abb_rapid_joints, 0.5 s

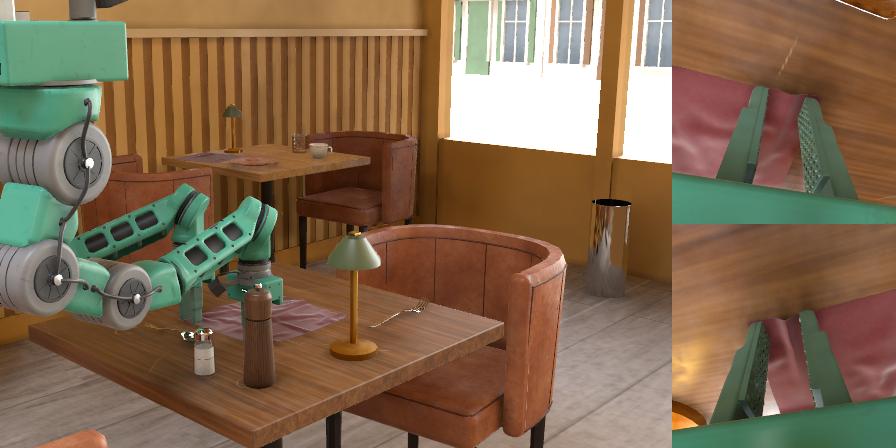R joints -13 -23 75 49 45 -127 57, 455 -134 750, 0 0 -100, -1 100 0, 27. L joints -21 -5 41 73 126 141 148, 450 65 750, 0 -1 -100, -2 100 -1, 27. Torso joints 188. Base. Camera -609 -1350 1351, 71 67 -22, 69 -73 0
T_ROB_R: MoveAbsJ [-12.8,-22.6,75.2,49.1,44.9,-127.0,57.1], vmax, fine, tool0;
T_ROB_R: g_MoveTo 27.1;
T_ROB_L: MoveAbsJ [-20.7,-4.7,41.2,73.0,125.7,140.9,147.5], vmax, fine, tool0;
T_ROB_L: g_MoveTo 27.2;
Set_torso [187.7];
Set_base [0.0,0.0,0.0];

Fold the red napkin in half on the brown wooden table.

T_ROB_R: MoveAbsJ [-13.5,-22.2,74.9,48.5,44.6,-126.9,57.6], vmax, fine, tool0;
T_ROB_R: g_MoveTo 17.9;
T_ROB_L: MoveAbsJ [-21.3,-4.2,40.5,72.9,126.2,140.1,148.7], vmax, fine, tool0;
T_ROB_L: g_MoveTo 17.2;
